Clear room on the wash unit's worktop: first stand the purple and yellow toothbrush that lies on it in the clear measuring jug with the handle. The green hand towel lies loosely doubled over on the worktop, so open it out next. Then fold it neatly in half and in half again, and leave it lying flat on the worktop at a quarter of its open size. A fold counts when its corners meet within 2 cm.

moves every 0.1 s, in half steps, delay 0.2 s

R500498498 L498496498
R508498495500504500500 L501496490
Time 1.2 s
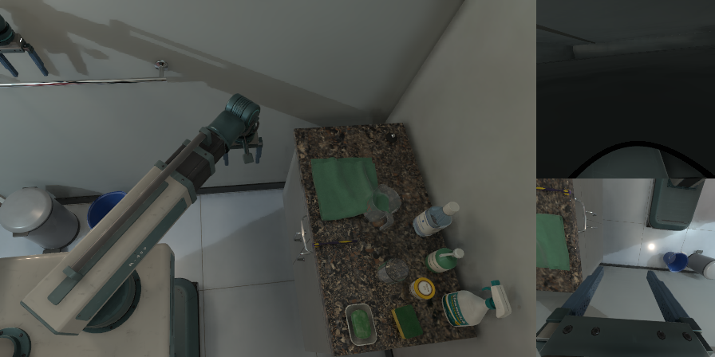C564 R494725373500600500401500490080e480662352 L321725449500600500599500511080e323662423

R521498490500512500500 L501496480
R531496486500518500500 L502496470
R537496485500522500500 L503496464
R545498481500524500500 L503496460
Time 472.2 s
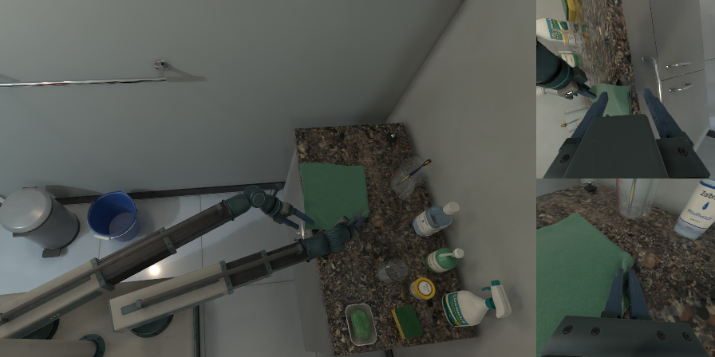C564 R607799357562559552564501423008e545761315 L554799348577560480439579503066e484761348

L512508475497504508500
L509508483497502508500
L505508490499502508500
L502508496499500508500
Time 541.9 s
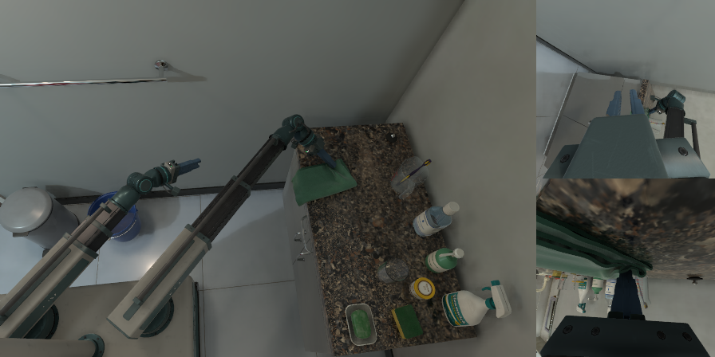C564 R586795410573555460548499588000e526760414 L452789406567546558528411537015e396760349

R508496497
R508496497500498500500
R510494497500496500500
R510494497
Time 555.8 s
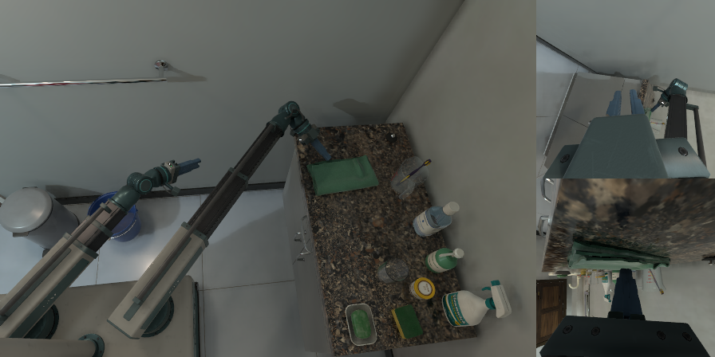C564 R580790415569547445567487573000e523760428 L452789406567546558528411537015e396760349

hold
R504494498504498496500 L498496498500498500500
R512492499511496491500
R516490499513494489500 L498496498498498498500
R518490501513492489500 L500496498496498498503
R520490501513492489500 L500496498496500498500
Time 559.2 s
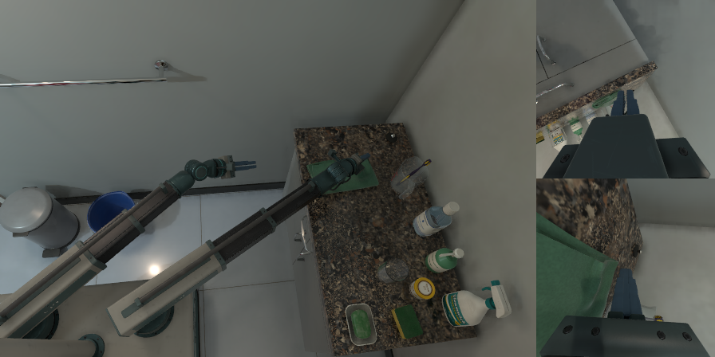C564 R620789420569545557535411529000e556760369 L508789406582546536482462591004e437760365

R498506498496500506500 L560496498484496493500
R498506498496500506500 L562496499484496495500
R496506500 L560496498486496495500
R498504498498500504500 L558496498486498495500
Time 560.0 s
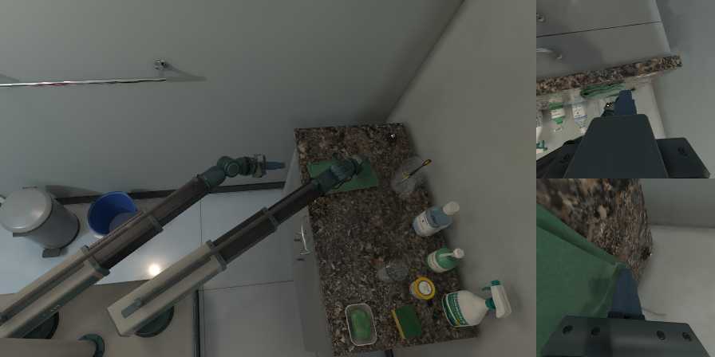C564 R620794420565553555541415534000e559760370 L536790406584547529474487596000e463760371

R498504498498500504500 L544496497490496497500
R498502496498500504500 L540494499492498497500
R498502498498500504500 L534494499494498498500
R498500498498500502500 L520494497
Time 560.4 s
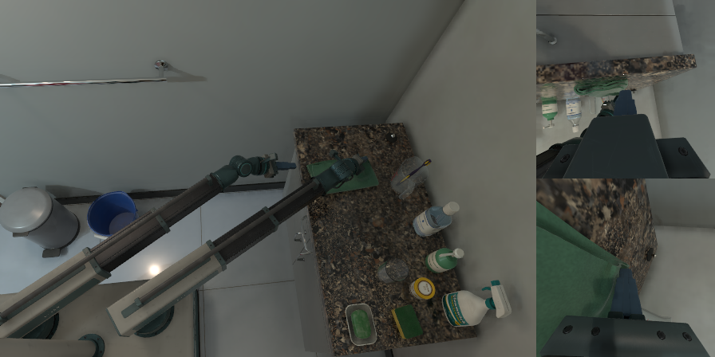C564 R620796420563556554543417536000e560760371 L546790406584547528471495596000e473760372

hold
hold
hold
hold
hold
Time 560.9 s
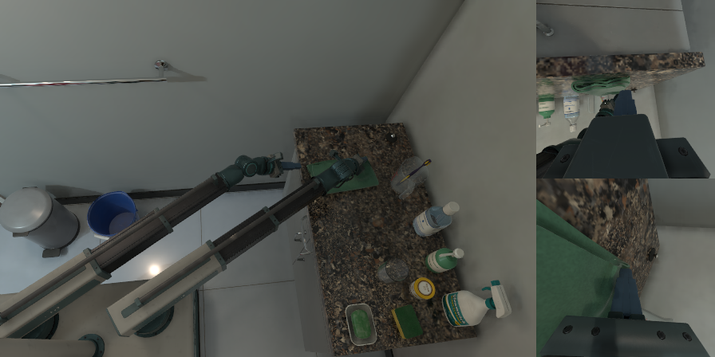C564 R620797420562557553544418537000e560760371 L550790406584547528471497595000e478760373

L498496500
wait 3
R496496498 L500496500498500500500
R494496498 L502496498
R492496497 L502498498
R490496497 L504498498500498502500
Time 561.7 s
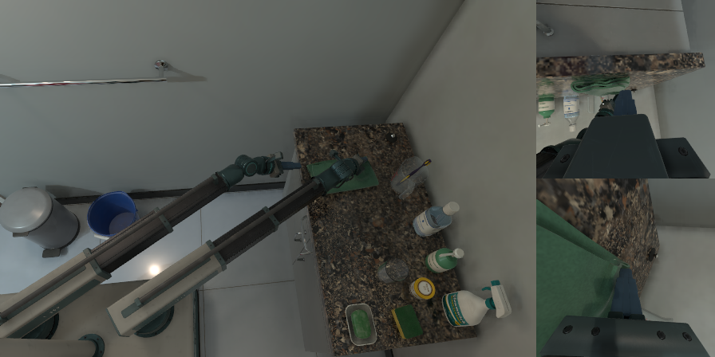C564 R619797420562557553544418537000e560760371 L550790407584547527471497596000e478760373

R490496495 L506498498
R488496495 L506498498
R488496495 L504498498
R488496497 L506498498498498502500
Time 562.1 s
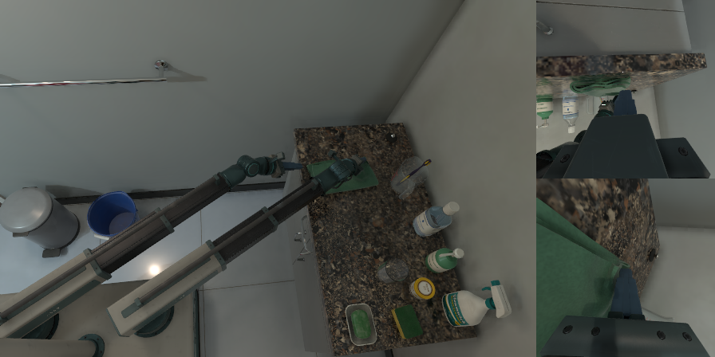C564 R618797419562557553544418537000e559760371 L552791406583548528470497595000e479760373

R488496497 L506500498
R488496497 L506498498
R490496495 L506498496
R490496495 L506498496498498500500
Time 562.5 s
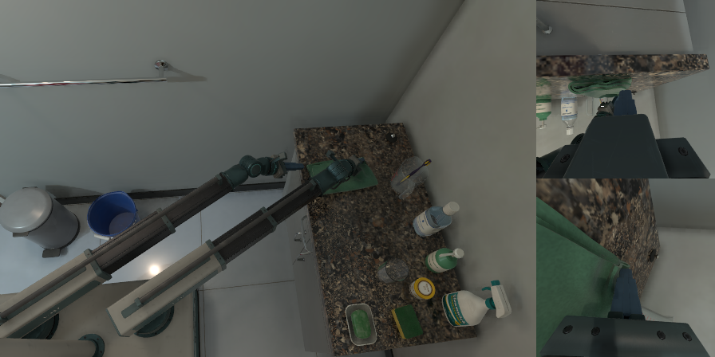C564 R616797418562557553544418537000e557760370 L553791406583549528469498595000e481760373

R492496497 L504498498
R492496497 L504498498500500500500
hold
L500496498500500500500
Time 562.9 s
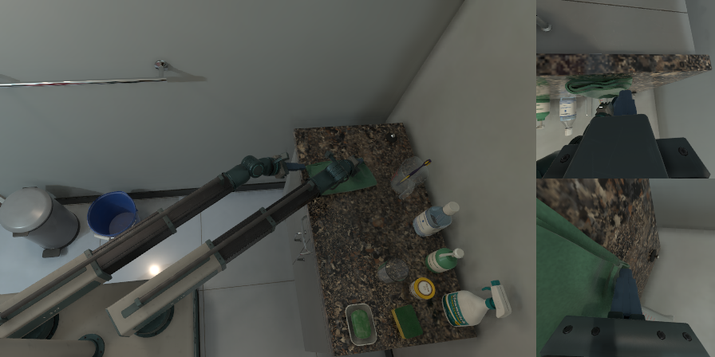C564 R615797418562557553544418537000e555760370 L555792406582550528468499595000e483760373

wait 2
L506496500502498500500
L512496503502496500500
L516496503502496500500
L518496501502494500500
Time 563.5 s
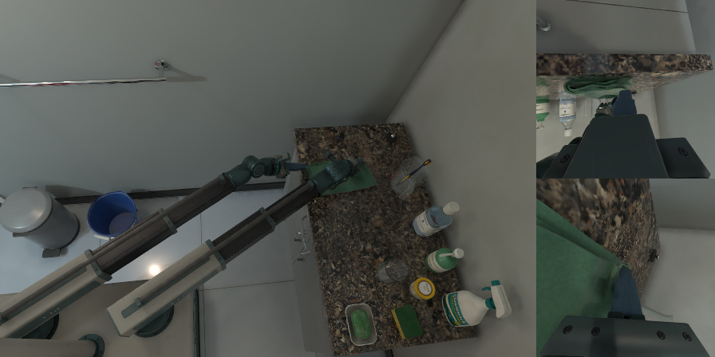C564 R614797418562557553544418537000e555760369 L556792406582550529468498595000e484760373

L518496501502494502500
L516496503502494502500
L514496503
L514496501502496502500
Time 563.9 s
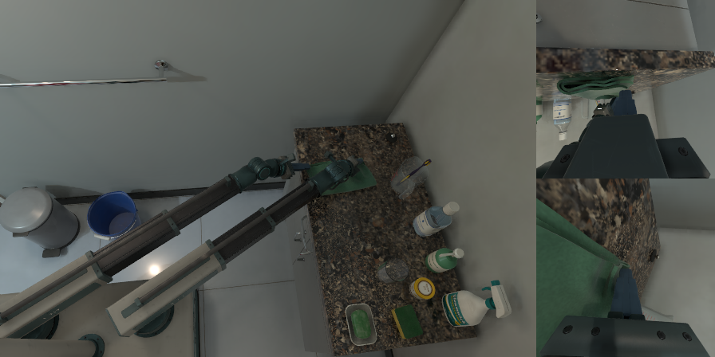C564 R615797418562557553544418537000e555760369 L560792407580550533464497593000e489760372

L514496501502494502500
L512498499500496502500
L508502499498496504500
L504506500498496504500
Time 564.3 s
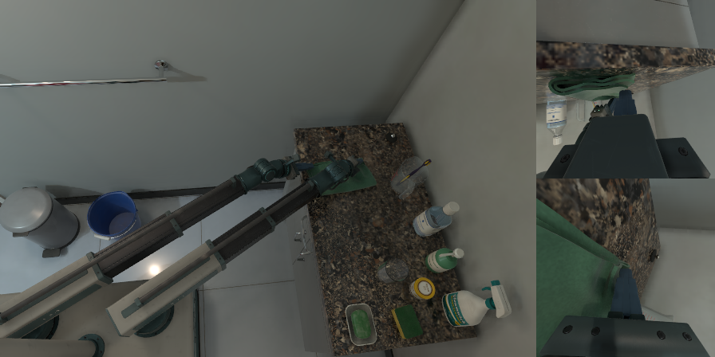C564 R615797418562557553544418537000e555760369 L563792408578551536460495592000e493760371

L502506500498498506500
L500506500498500506500
L500506500498500506500
L500506500498500506500
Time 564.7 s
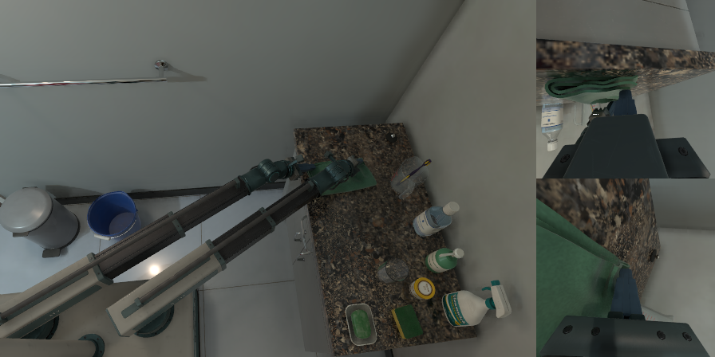C564 R614797418562557553544418537000e555760369 L565794408576554537459496591000e496760370

L498506498498500504500
L498504498498500504500
hold
hold
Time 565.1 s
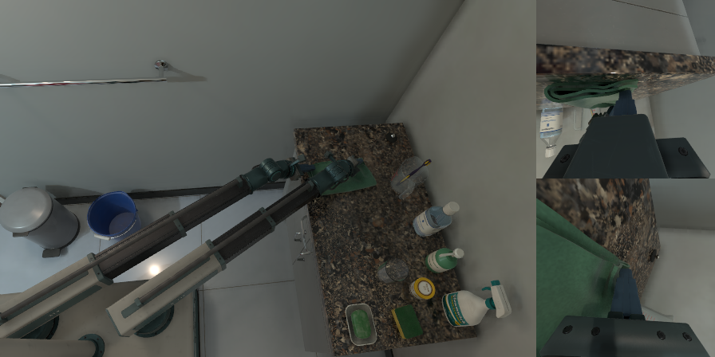C564 R614797418562557553544418537000e555760369 L565797408574557536459496591000e498760371

L498496498
L496496498
L494496498
L492496497
L492496497
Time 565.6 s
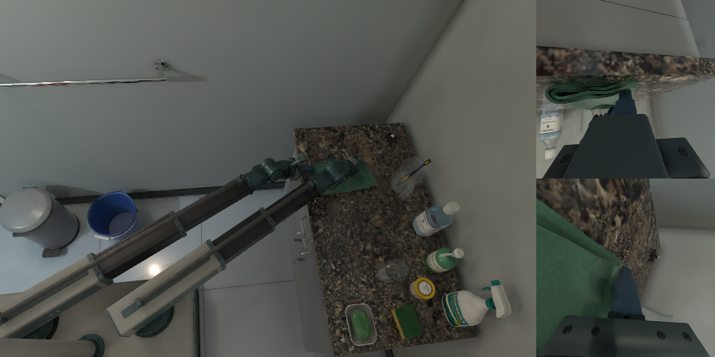C564 R614797418562557553544418537000e555760369 L565797408573558536459496591000e498760371

L490496499
L490496499
L488498499
L488498499
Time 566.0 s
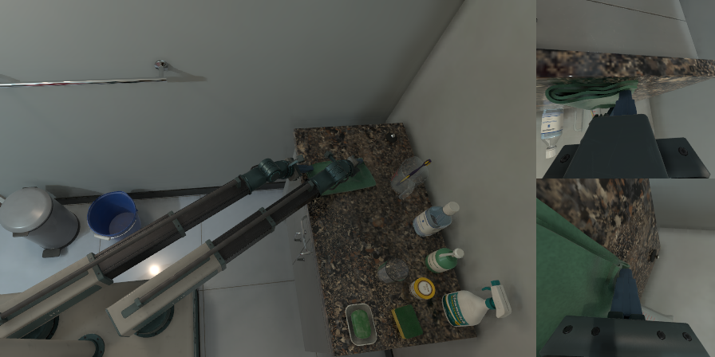C564 R614797418562557553544418537000e555760369 L563797408573558536459496591000e496760371

L488496497
L488496497
L488496499
hold
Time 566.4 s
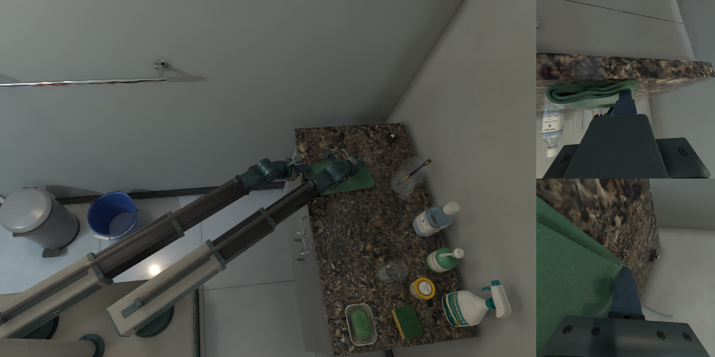C564 R614797418562557553544418537000e555760369 L561797407573558536459496591000e495760371

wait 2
L496498500
hold
L494496500
hold
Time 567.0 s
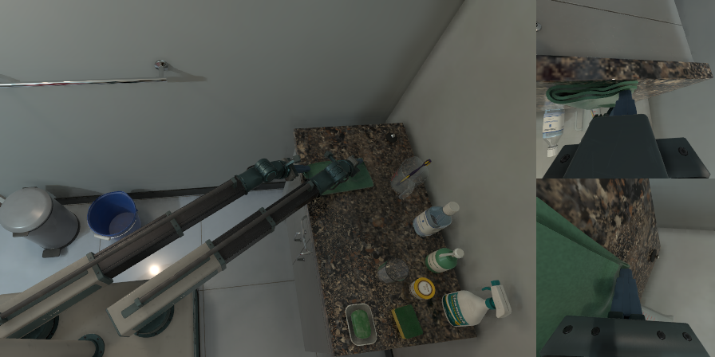C564 R614797418562557553544418537000e555760369 L560797407573558536459496591000e493760370

L494498498
L494498498
hold
L494496498
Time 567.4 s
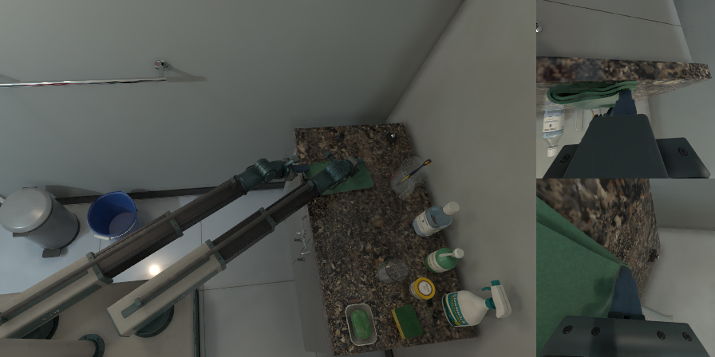C564 R614797418562557553544418537000e555760369 L559797407573558536459496591000e493760370

L494496498
L494496500
hold
L496498500
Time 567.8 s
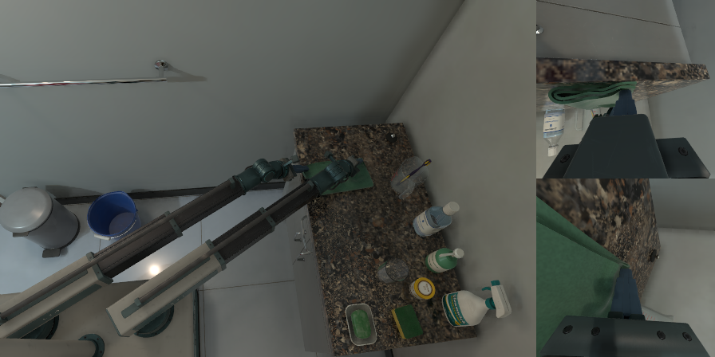C564 R614797418562557553544418537000e555760369 L558797407573558536459496591000e492760370

hold
L498496498
L498496498
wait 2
L498492498500500498500
L498490500502500496500
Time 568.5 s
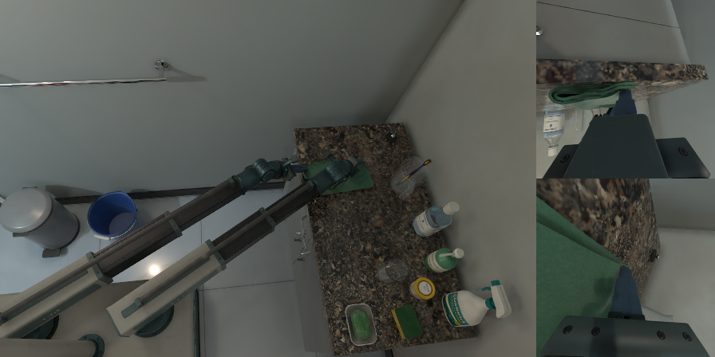C564 R614797418562557553544418537000e555760369 L558797407573558536459496591000e491760370

L498488500502500496500
L498486498502500496500
L496486498502500496500
L496486500502500496500
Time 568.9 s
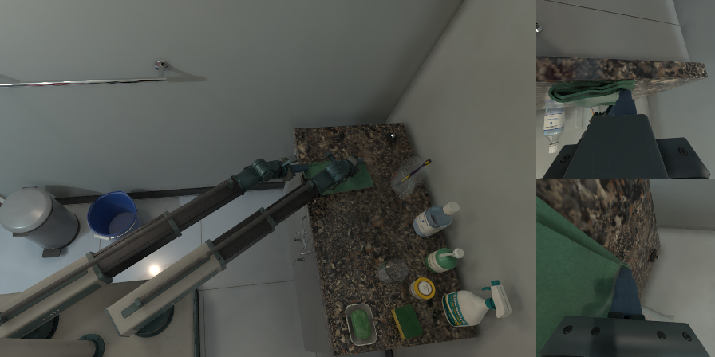C564 R614797418562557553544418537000e555760369 L558796407575556536459496591000e490760370

L490488501502500496500
L480490503500502496500
L470490504500504496500
L462492505500504498500
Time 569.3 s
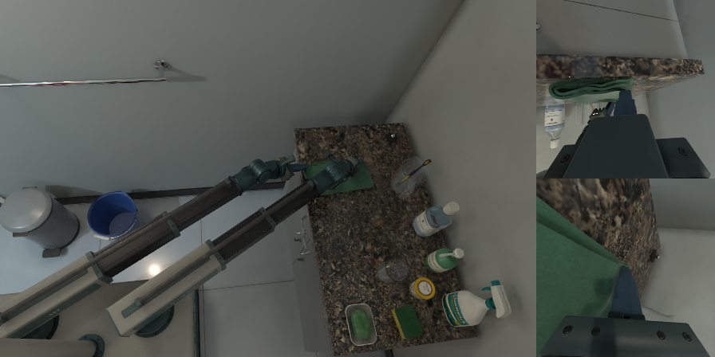C564 R614797418562557553544418537000e555760369 L556794408576553537459496591000e488760370

L457494507500504498500
L455494507500506498500
L460494505
L466494505500504500500
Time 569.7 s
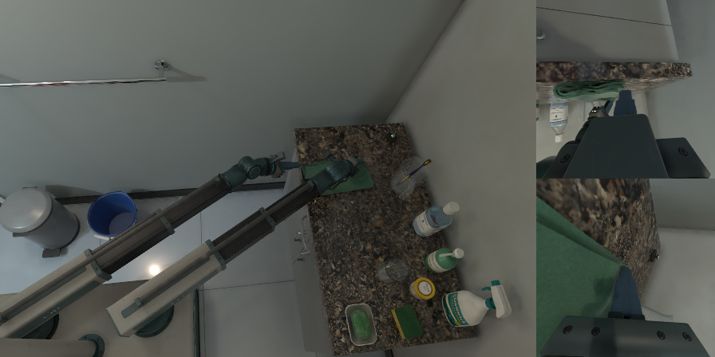C564 R614797418562557553544418537000e555760369 L548793409578552534462497592000e480760372

L480496503
hold
L500496500500500500500
hold
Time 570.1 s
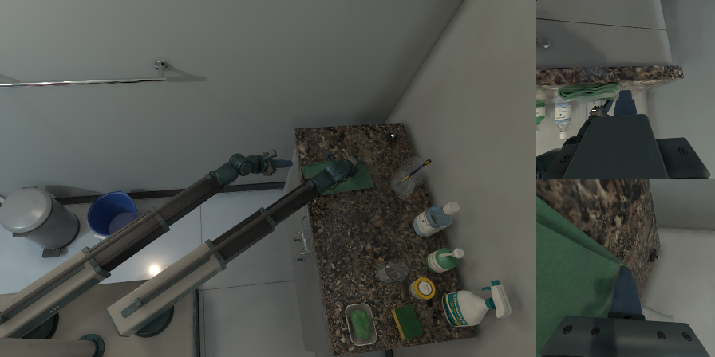C564 R614797418562557553544418537000e555760369 L542793410579552532464497593000e473760374

L498496498
hold
hold
L498496498
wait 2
R498488500502500498500 L500494498500500498500
R498482500504500494500 L504490498500502498500
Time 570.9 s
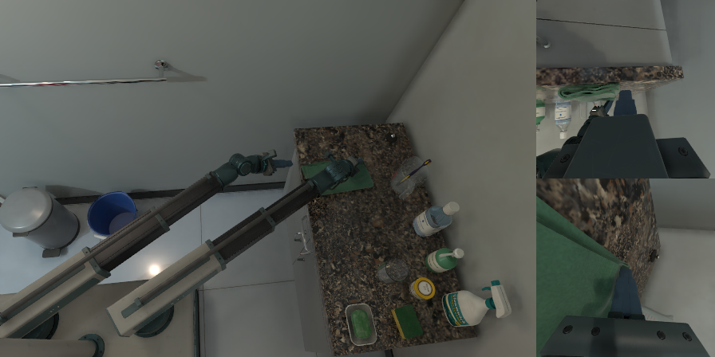C564 R614797418562557553544418537000e555760369 L542793410579552532464497593000e473760374

R498476500507502492500 L504488500500502496500
R498474500509502493500 L504488504500502496500
R498470498511502493500 L504488504502502496500
R498470496512502495514 L506486502502502496500
